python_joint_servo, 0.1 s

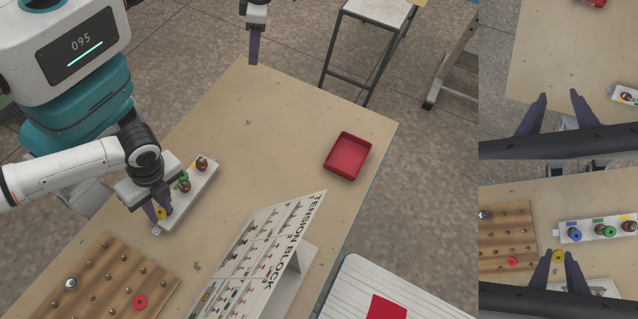R joints 105 34 -103 101 -78 83 -104, 451 -135 130, 0 0 -100, 19 98 0, 27. L joints 122 73 -103 114 106 -102 71, 374 351 220, 0 0 -100, 49 -87 0, 50. Torso joints 377. Base. Camera 801 -361 915, -30 48 -83, 82 58 3
right.servo_j([1.839, 0.591, -1.804, 1.770, -1.365, 1.450, -1.814])
right.gripper.move(0.027)
left.servo_j([2.133, 1.277, -1.797, 1.995, 1.849, -1.788, 1.238])
left.gripper.move(0.050)
torso.move(0.377)
base.move(0.000, 0.000, 0.000)

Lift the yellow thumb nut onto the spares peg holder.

right.servo_j([1.838, 0.654, -1.822, 1.771, -1.382, 1.449, -1.727])
right.gripper.move(0.015)
left.servo_j([2.133, 1.276, -1.797, 1.996, 1.849, -1.788, 1.240])
